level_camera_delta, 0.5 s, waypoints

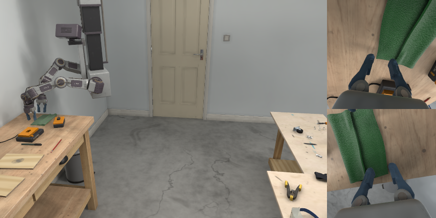R -983 868 1984, -3 93 -36, -99 2 11, 32. L -999 870 1841, 1 100 0, 99 -1 -12, 32. Base. Camera 1080, 0 40 92, 100 1 0

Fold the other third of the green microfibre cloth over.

R497535500500502502500 L497535503500502502500 B500500500
